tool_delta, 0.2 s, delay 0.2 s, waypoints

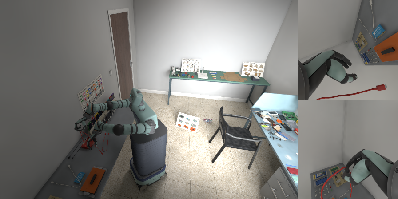R -537 823 798, 12 72 -69, -91 -20 -37, 0, tips 15 31 90, 16 44 91, 5 38 54. L -505 1065 845, 40 52 -76, 89 0 47, 28, tips 13 -19 104, 17 -60 106, 3 -59 105. Base. Camera 2147, -1 55 83, 100 1 0

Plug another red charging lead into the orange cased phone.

R501500501500500500501t501504498i501496498m500500500 L508457517500474500499i501500500m500501501 B500500500
